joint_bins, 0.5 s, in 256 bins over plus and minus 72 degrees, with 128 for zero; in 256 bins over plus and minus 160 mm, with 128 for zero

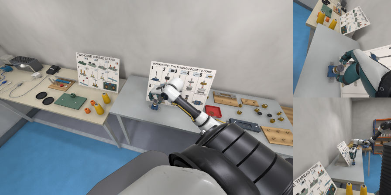R joints -5 41 116 42 -68 0, 424 -346 91, 0 -1 -100, 95 30 0, 42, tips 15 18 124, 23 75 125, 6 75 125, -10 40 66, -21 39 60. Torso joints 440. Base. Head -32 50. Camera 56 -46 688, 54 -34 -77, -53 -85 0

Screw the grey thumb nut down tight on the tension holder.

151 129 104 176 99 47 112 128 128 128 128 128 128 128 128 128 128 128 128 128 128 128 128 128 128 128 128 128
